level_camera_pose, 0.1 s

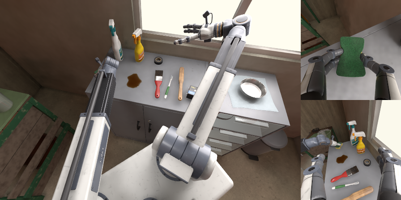R 153 426 635, -85 39 35, 43 12 90, 126, tips 0 -75 146, 12 74 147, -12 74 147. L -313 706 636, -47 77 43, 69 1 73, 38, tips 0 28 145, 12 -26 146, -12 -28 146. Camera 736, 0 85 53, 100 0 0
R538606409415539535543512590126t500500500i500500500m500500500 L422677409453577543569501573038t500500500i500500500m500500500

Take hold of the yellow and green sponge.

R538607409415539536543512590126 L423674408453577544569501572026t500499500i500501500m500503500
